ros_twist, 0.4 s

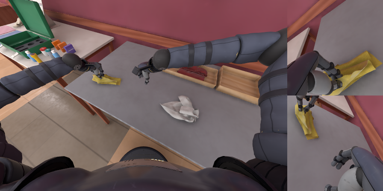R 526 1 126, 4 2 -100, 87 50 5, 44, tips 15 17 124, 23 76 125, 6 77 125, -10 40 66, -22 39 60. L 603 286 76, 5 0 -100, -99 15 -5, 0, tips 15 -37 126, 24 -50 126, 8 -52 127, -10 -43 56, -22 -42 51. Base. Head 0 54. Camera 123 0 525, 58 0 -81, 0 -100 0

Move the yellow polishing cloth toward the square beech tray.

right_twist: {linear: {x: 0.015, y: 0.035, z: -0.010}, angular: {x: 0.00, y: 0.02, z: 0.00}}
right_gripper: {position: 0.044}
right_thumb: {thumb_x: 0.000, thumb_y: 0.000, thumb_z: 0.000}
right_index: {index_x: 0.000, index_y: 0.000, index_z: 0.000}
right_middle: {middle_x: 0.000, middle_y: 0.000, middle_z: 0.000}
right_ring: {ring_x: 0.000, ring_y: 0.000, ring_z: 0.000}
right_little: {little_x: 0.000, little_y: 0.000, little_z: 0.000}
left_twist: {linear: {x: 0.018, y: 0.002, z: 0.020}, angular: {x: -0.04, y: -0.02, z: 0.00}}
left_gripper: {position: 0.000}
left_thumb: {thumb_x: 0.000, thumb_y: 0.000, thumb_z: 0.000}
left_index: {index_x: 0.000, index_y: 0.000, index_z: 0.000}
left_middle: {middle_x: 0.000, middle_y: 0.000, middle_z: 0.000}
left_ring: {ring_x: 0.000, ring_y: 0.000, ring_z: 0.000}
left_little: {little_x: 0.000, little_y: 0.000, little_z: 0.000}
cmd_vel: {linear: {x: 0.000, y: 0.000}, angular: {z: 0.000}}
head: {pan: 0.00, tilt: 0.00}
